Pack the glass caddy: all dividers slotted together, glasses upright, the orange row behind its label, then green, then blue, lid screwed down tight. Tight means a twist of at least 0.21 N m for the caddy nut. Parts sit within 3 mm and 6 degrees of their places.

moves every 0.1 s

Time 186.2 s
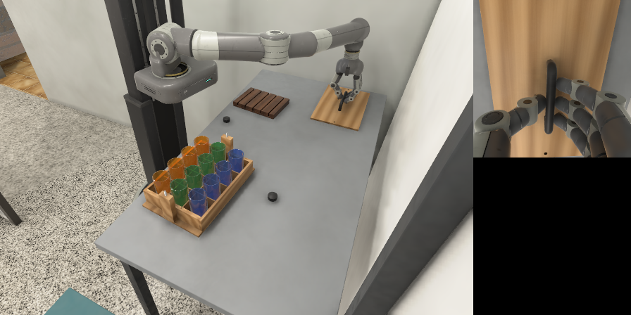C542 R622674554509600496590490457009t500480676i530513678m500513678r470513678e531602506

R500489499t500526488i500487494m500488495r500488495
R498478496i500486494
R489471489m500487494r500487494
R478468481
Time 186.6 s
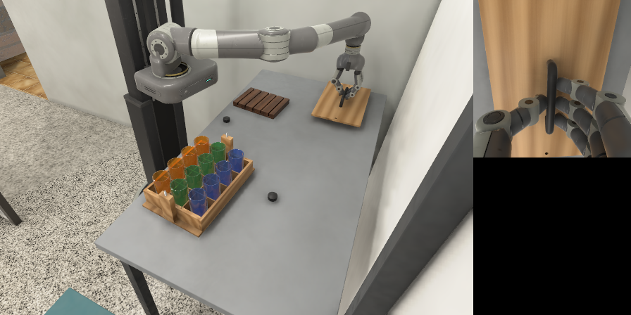C542 R620666551509600495590490457008t500482676i530513678m500513678r470513678e530597502

R470467475500501501500m500487495e483480459
R466468472e480482457
R465472472500501501500
R464475471
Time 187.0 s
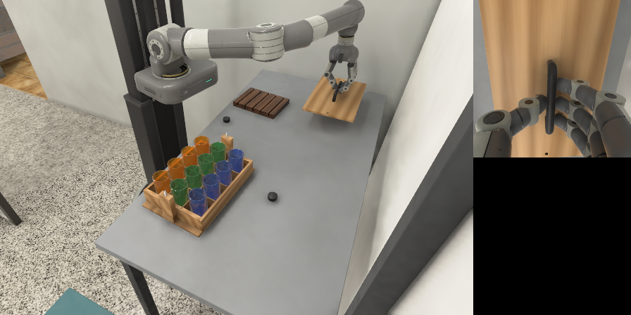C542 R608655541509599495589490456008t500482676i530513678m500513678r470513678e522589483

R462479469e472485460
R460480468e470488461
R459484466500501501500e467491461
R458489465e464492462
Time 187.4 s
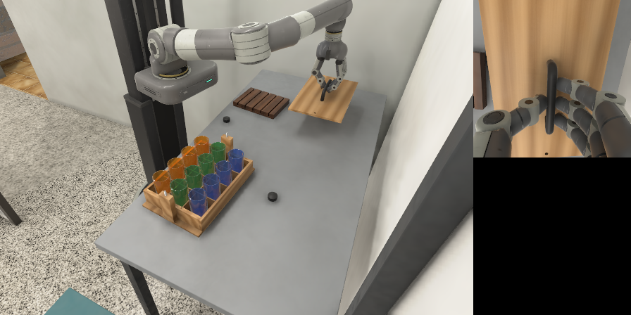C542 R589645526510599495589489455008t500482676i530513678m500513678r470513678e508584465

R459492466e463494465
R460492467500501502500e462495468
R459492466e460495470
R459491464500501501500e456496471
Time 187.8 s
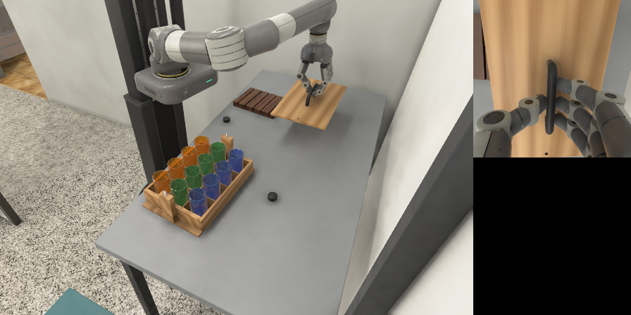C542 R571642511509599495588490454008t500482676i530513678m500513678r470513678e491582450

R459491464
R460492465
R461492467500501501500e454496481
R460493468e453499483
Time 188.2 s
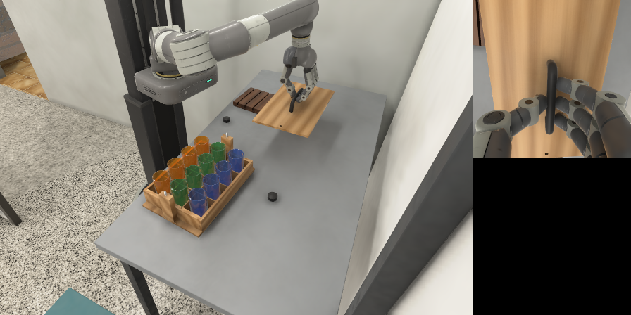C542 R554639495509599495588489453008t500482676i530513678m500513678r470513678e469580439

R458492468e450498486
R458491467e447497489
R459491466500501501500e446496493
R460491466e446498496
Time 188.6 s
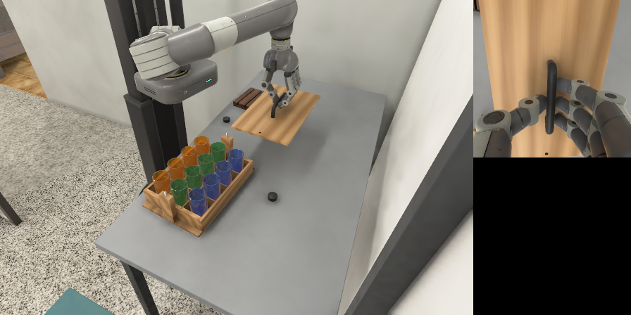C542 R536636481509599495587490452008t500482676i530513678m500513678r470513678e445580433

R460491465500501501500
R460491465500501501500
R460492466e447497507
R459493466e447500510
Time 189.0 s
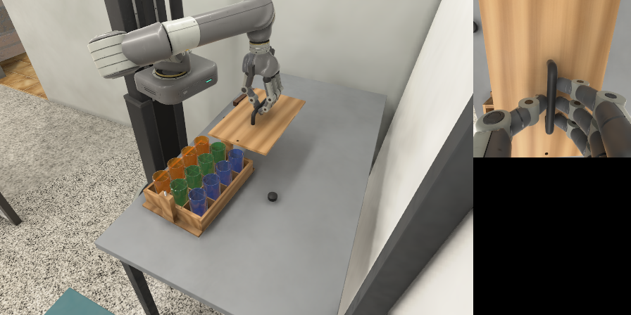C542 R518633466509599495587490451008t500482676i530513678m500513678r470513678e421580434

R459492465500501501500e448500513
R459491465
R460492464500501501500
R461494464e457496521
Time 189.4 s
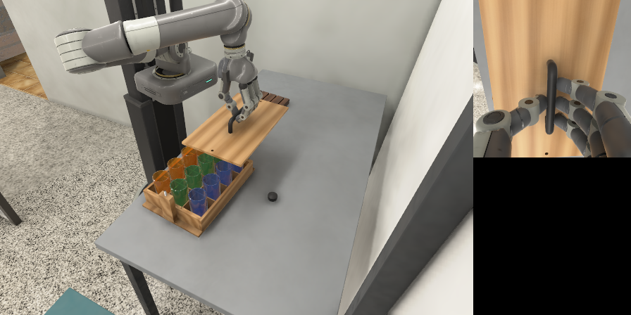C542 R500630450509600495586490450008t500482676i530513678m500513678r470513678e398579442

R460495464e460500521
R459497464499501501500e463501522
R460503466
R463510468500501501500
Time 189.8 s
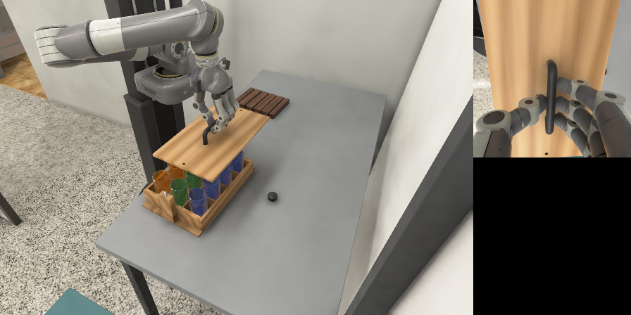C542 R482630435508600495586490450008t500482676i530513678m500513678r470513678e381580451

R469515472
R476518477e482510511
R486517487499501500500
R496513497
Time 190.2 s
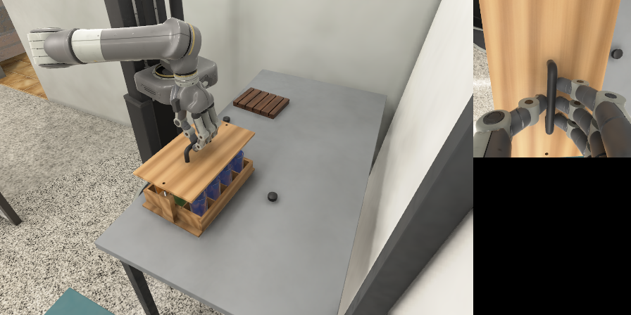C542 R471638425508600496585491449008t500482676i530513678m500513678r470513678e373584457

R501506502
hold
hold
hold
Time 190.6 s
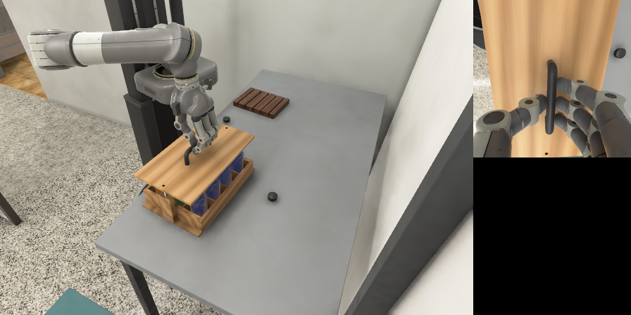C542 R471639425508600495585491449008t500482676i530513678m500513678r470513678e372585457

R500502499
R500505499
R500506499
R500506499
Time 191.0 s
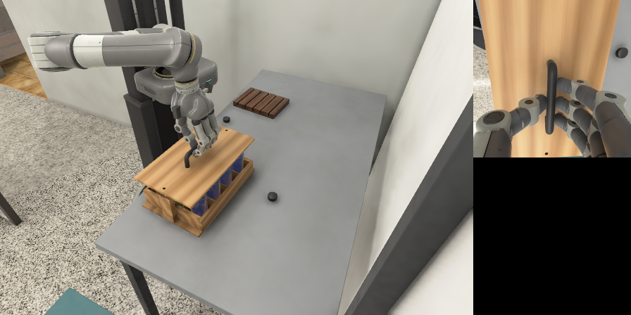C542 R471642424508600495585491448008t500482676i530513678m500513678r470513678e372586456

R500505500499500500500
R500504500
hold
hold
hold
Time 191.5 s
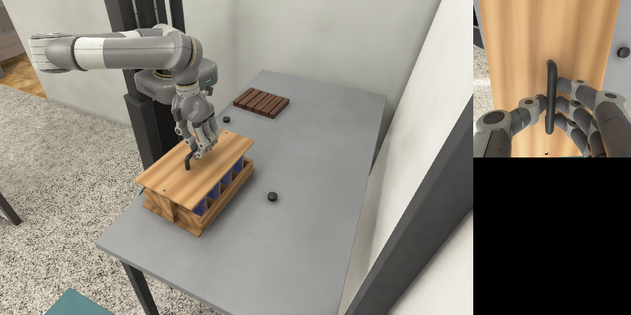C542 R471644424508600494585490449008t500482676i530513678m500513678r470513678e372587456

R501502500
R501506500
R501507500501500500500e500510497
R501505501m500487494r500488495e499508498
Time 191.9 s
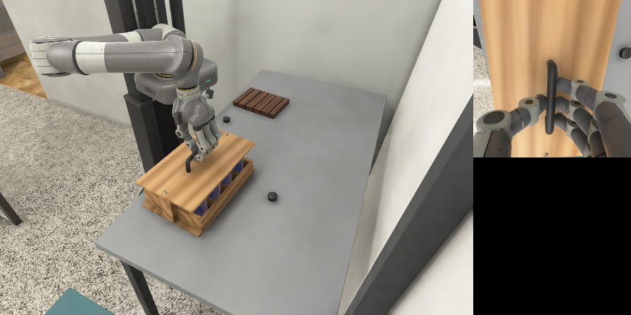C542 R472647424508600495585491448008t500482676i530513678m500513678r470513678e372589456

R501503500
R500501500
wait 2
Rt500513495i500493498m500493498r500494498
Rt500499500i500499500m500499500r500499500
Rt500498500i500501500m500501500r500501500
Rt500498500i500503500m500503500r500503500
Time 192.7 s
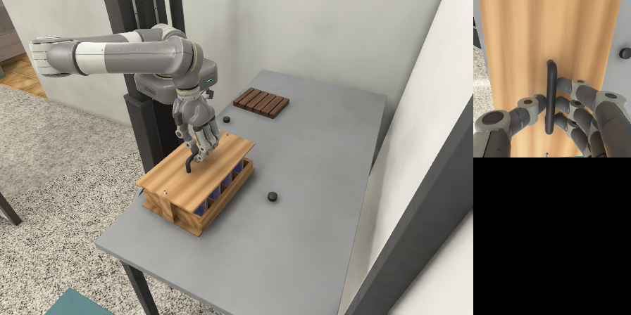C542 R472647424508600495585490448011t500480676i530514679m500514678r470514678e372589455

Rt500497500i500504500m500504500r500504500
Rt500493500i500510500m500509500r500509500
Rt500484500i500517500m500516500r500516500
Rt500487500m500515500r500515500
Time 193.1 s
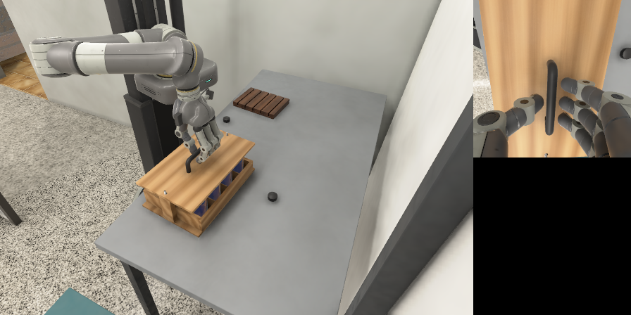C542 R472647424508600495585491448027t500473676i530524679m500523678r470523678e372590455

R500499500t500500499i500501500m500502500r500502500
R499491500t500497500i500504500m500505500r500504500
R498482500t500489500i500512500m500512500r500512500
R499473500501500501500t500486500i500515499m500514500r500514500
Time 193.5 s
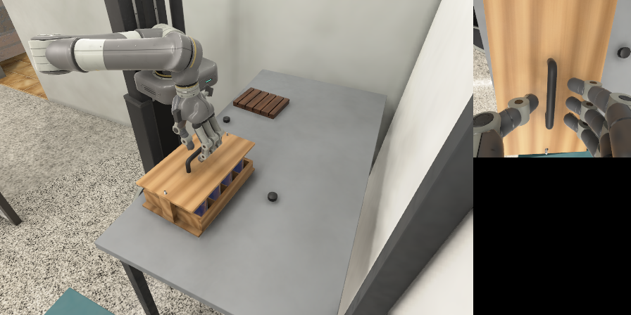C542 R471643424508600495585490448045t500465676i530533679m500534679r470533678e372587456

R501466501502500503500e510475499
R503461501502500504500e515471498
R502462500503500504500r500502500e515469500
R501479499502500504500e511479500
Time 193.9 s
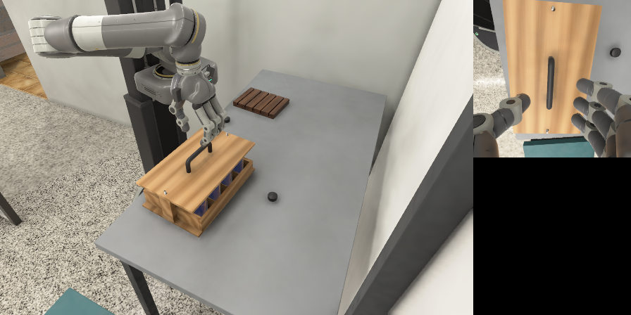C542 R472627425503600498585496448064t500455676i530544678m500543678r470543678e377575456

R500499499501500503500
R500506500
hold
hold
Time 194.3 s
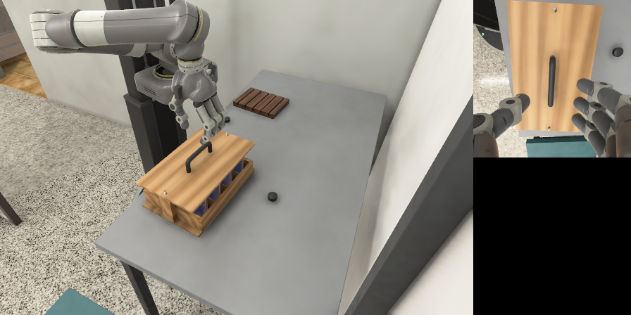C542 R472627424501600499586499448065t500455676i530544678m500543678r470543678e379573456

hold
hold
B492500500
B479500500
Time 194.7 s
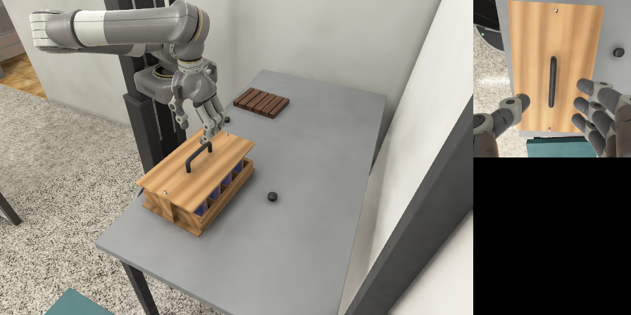C542 R471627426500600499586499448065t500455676i530544678m500543678r470543678e378573456

B464500500
R497499502 B453500500
B446500500
B446500500
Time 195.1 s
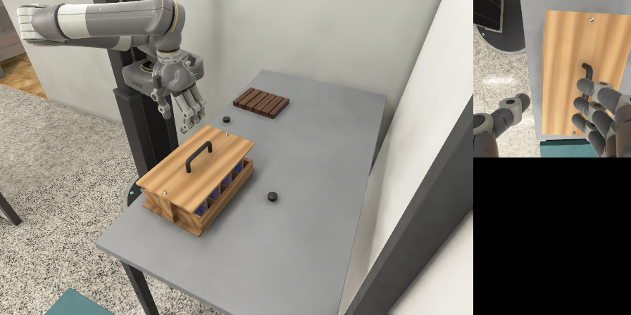C542 R454627440500600499586499448065t500455676i530544678m500543678r470543678e364573469

B451500500
B461500500
B475500500
B490500500
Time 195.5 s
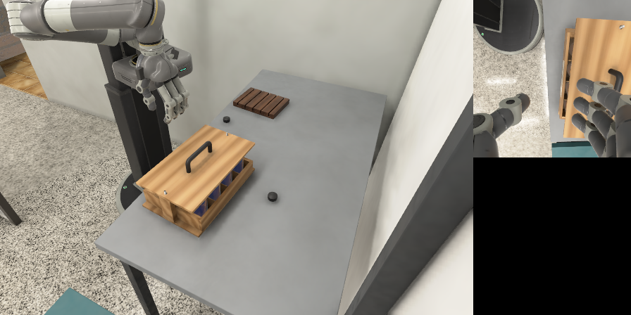C542 R443627450501600499586499448065t500455676i530544678m500543678r470543678e350573480

hold
hold
hold
B500500500
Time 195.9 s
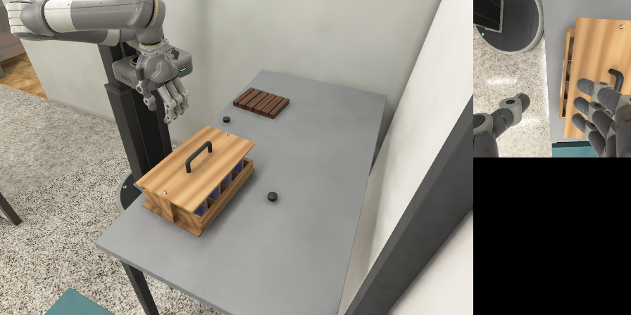C542 R443627449501600499586499448065t500455676i530544678m500543678r470543678e350573480

Rt500496501i500505501m500504500r500506501
Rt500485504i500526502m500516503r500524502
Rt500472504i500552496m500528503r500550497
Rt500462501i500568481m500538500r500564484
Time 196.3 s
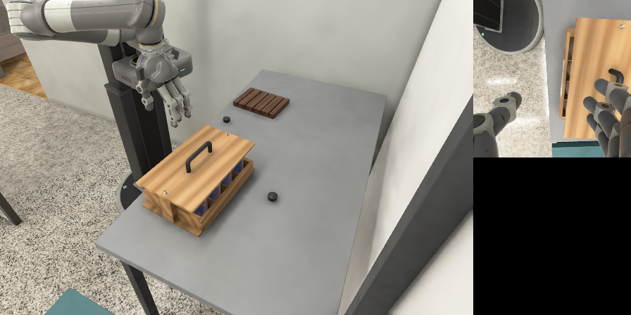C542 R443627449501600499586499448106t500435680i530583679m500565682r470581680e350573480

Rt500469497i500545484m500530497r500549482
Ri500523487m500519496r500528485
Rt500488496i500511491r500515488
Rt500493498i500510492
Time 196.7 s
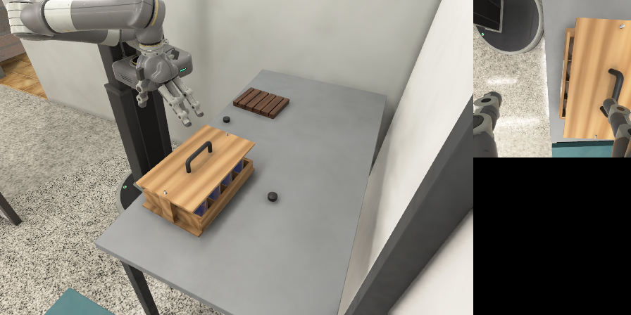C542 R443627449501600499586499448152t500410677i530620661m500590678r470621660e350573480

Rt500497499m500499500
R505497507500498500500t500509500m500491500
R512493517500496500500t500512500m500488500
R519496528500494500500t500510499m500489499r500501500e509500493
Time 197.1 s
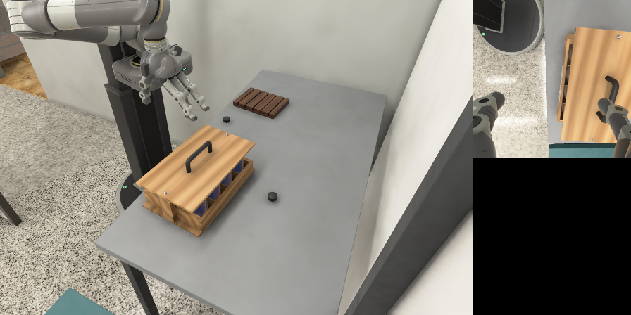C542 R447625454501600499588499452138t500418677i530625656m500579678r470624656e351572480

R524505536500493499500t500508499m500489500e512507488
R526512539500492499500t500507500m500488500e516511484
R527515540500492500500t500507500m500488500e519510482
R527518540500492499500t500507500m500488500e523512481
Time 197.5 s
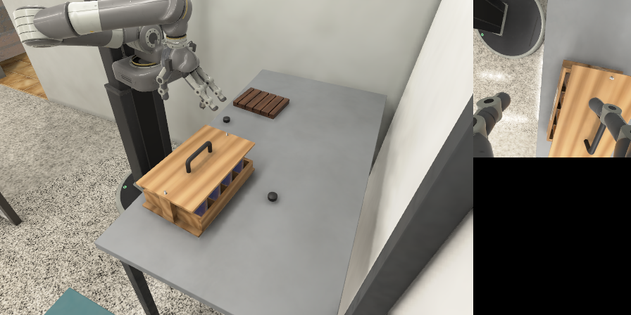C542 R458631472501600498593498463115t500426676i530625656m500565678r470625657e358575473

R525521538501491499500t500507499m500488500e524515481
R523524537501491499500t500508499m500488500e525516481
R522527537501492499500t500508500m500488500e528516482
R522528537500492499500t500509500m500488500e530519481
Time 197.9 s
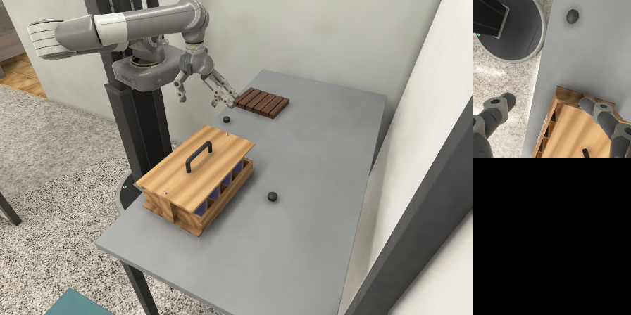C542 R468642488502600498597498475092t500435676i530625656m500550678r470625657e370581465

R521529536500492499500t500510500m500488500
R521530536501491499500t500510500m500488500
R522529536501491499500t500510500m500489500e539519485
R522529535500492499500t500510500m500495500
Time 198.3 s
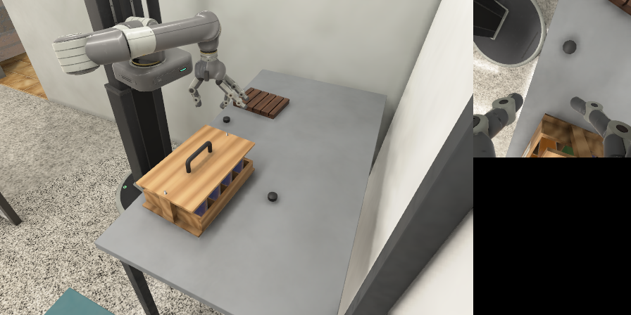C542 R477653502502600499599498486070t500444676i530625656m500538678r470625657e388588458

R521530533500492499500t500511500m500496500
R520530532501492498500t500512500
R518530531501492498500t500512500e540521496
R515527526500493499500t500501500i500499501m500498500
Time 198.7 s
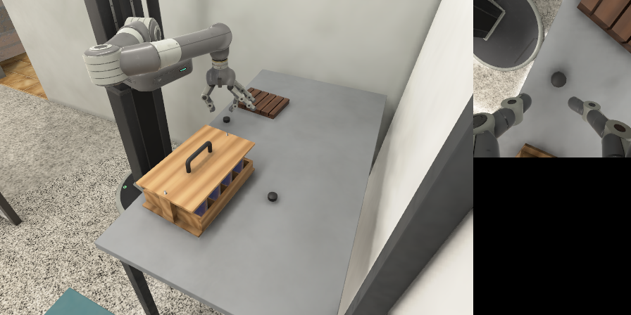C542 R485667517503600499600497498054t500457676i530625656m500534678r470625657e407595454

R512521519500495499500t500506498i500496503m500488497r500498502
R506512511t500505500i500500501m500499500r500499500
R501504504t500505500m500503500
Rt500501500m500503501
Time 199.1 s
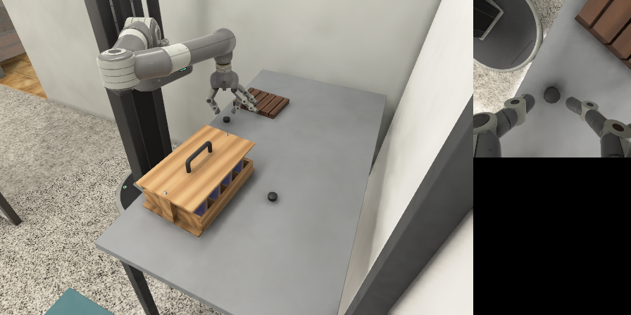C542 R489673522504600499600496503045t500462676i530624658m500531678r470621660e415598454

R500500500t500502500m500503500r500503497
Rr500503497
R501507498500501500500r500503497
R503517496500504500500r500503497
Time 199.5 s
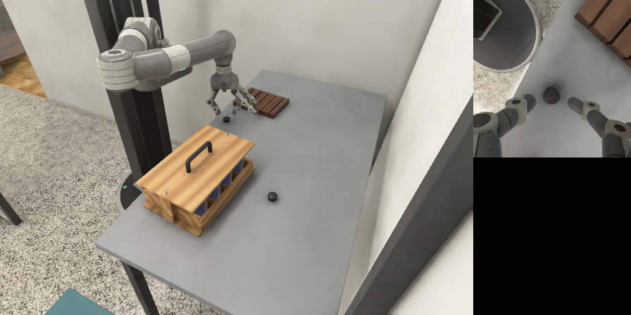C542 R489675522504600499600496501046t500464676i530624657m500533678r470618663e415599454

R503521496501504500500r500506494e499514499
R501519498e499514500
R500512500t500509500m500492500e502508501
R499505500t500512500m500489500e501503501
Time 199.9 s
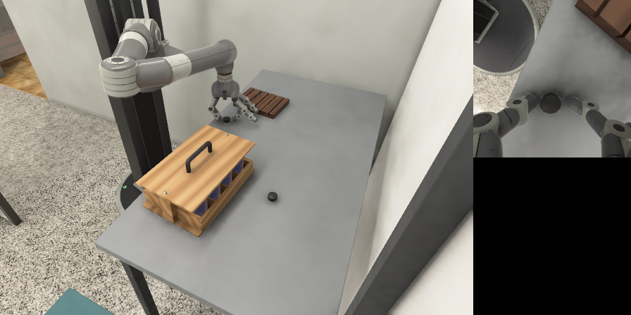C542 R490682521504600500600496499043t500465676i530624657m500532678r470618662e415604454

R500502500t500512500m500489500e501501501
R500503500t500503499m500496499r500506495e501502501
Rt500510496i500495504m500484494r500503497e499502500
Rt500519493i500493506m500471488r500499501
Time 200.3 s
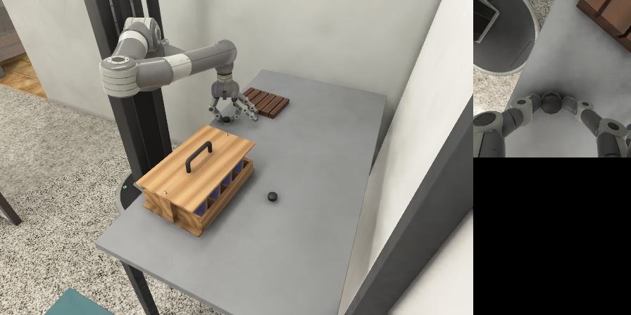C542 R489682521503600500600497499028t500472675i530622659m500523677r470621660e415604454

Rt500524491i500492506m500466485r500493506
Ri500492506m500468485r500492506
Rt500524491i500492506m500468485r500492506
Ri500492505r500492505
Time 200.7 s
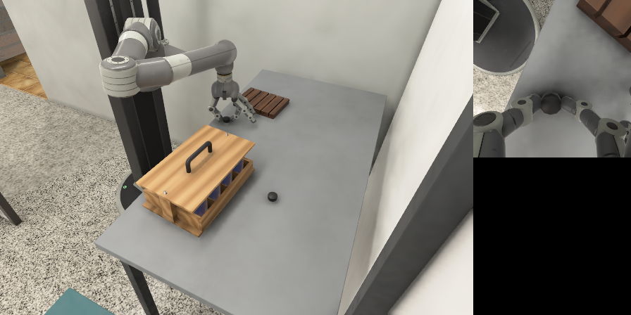C542 R489682521503600500600497499026t500472675i530613666m500522677r470613666e415604454

Ri500492505r500492505
Ri500492505r500492505
Rt500524491i500492505r500492505
Ri500492504
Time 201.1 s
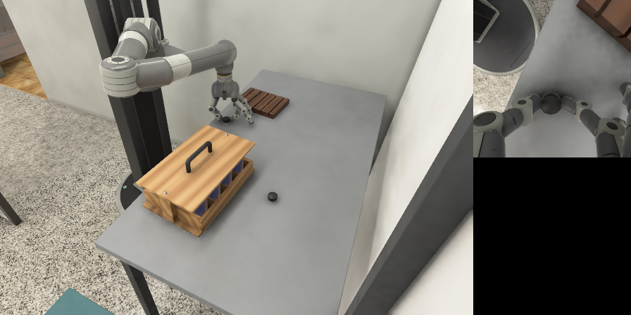C542 R489682521503600500600497499026t500473675i530603672m500522677r470604672e415604454

Ri500492504r500496502
hold
R501495496500497499500
R500484490500492499500i500498501r500498501
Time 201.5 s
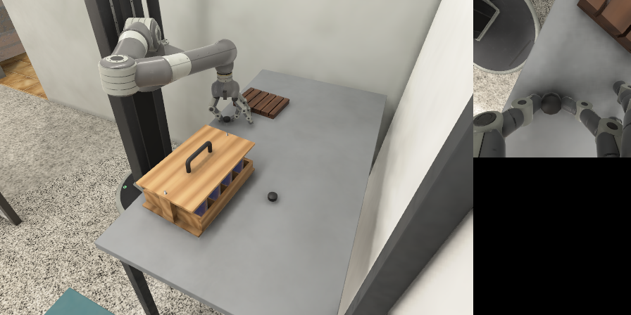C542 R489681520504600500600496501026t500473675i530596676m500522677r470600675e415603454

R500472479500484499500e479478501
R500464466500476500500e472470503
R501462458500471500500e469465506
R502464457500470500500e471467507
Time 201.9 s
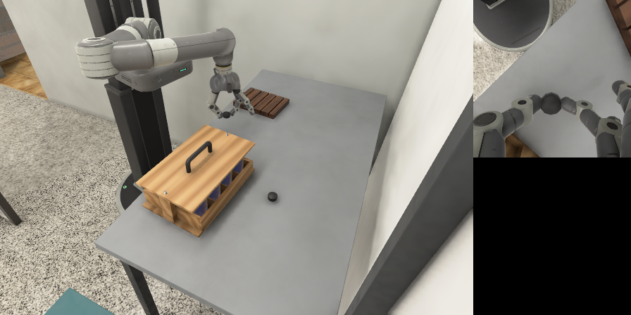C542 R490665505504600501592496539026t500473675i530595676m500522677r470598675e403590455

R502467457500470500500e476461511
R502469455500470501500e481447517
R502470455499470500500e486453518
R503473455499471500500
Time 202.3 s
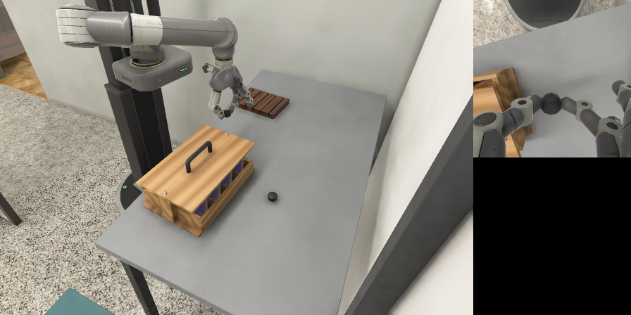C542 R491651485503600503565496576026t500473675i530595676m500522677r470598675e394571462

R502477454500471500500
R502481453500470500500
R502488455499472500500e501493503
R503498459499475500500e505500499
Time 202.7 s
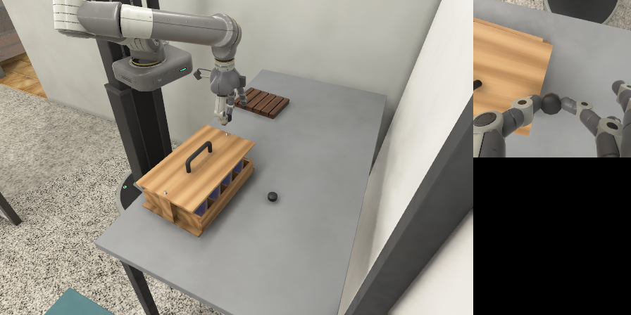C542 R491644465502600505527495596026t500473675i530595676m500522677r470598675e392565464

R503507470499482500500e505505497
R501513485499490500500
R499512496
R499506499499499500500t500522492i500499500m500471487r500499500
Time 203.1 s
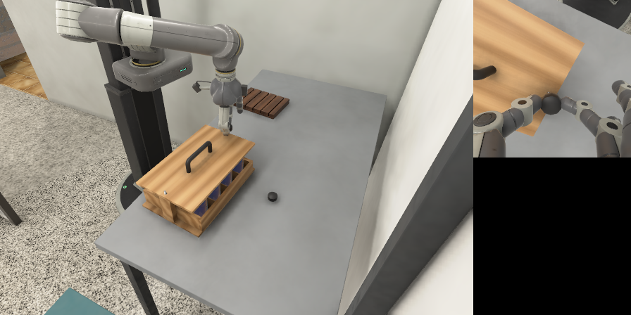C542 R492649459501600505514495599026t500473675i530595676m500522677r470598675e393568463

Rt500516495i500497501m500479492r500498501
Rt500510497i500496501m500487496r500497501
R500500501i500499501r500497501
Ri500501500
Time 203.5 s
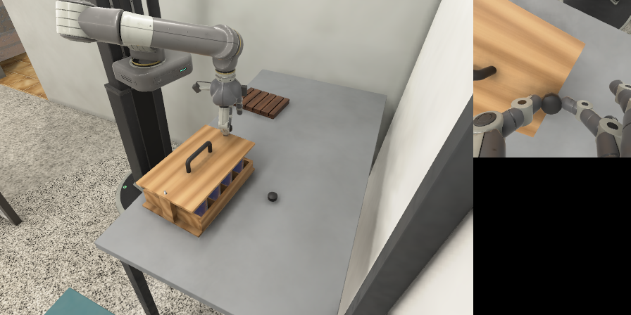C542 R492649459501600504513496599027t500473675i530592677m500523677r470594677e393568463

R500501500
R498503499
R497506499
R498507500
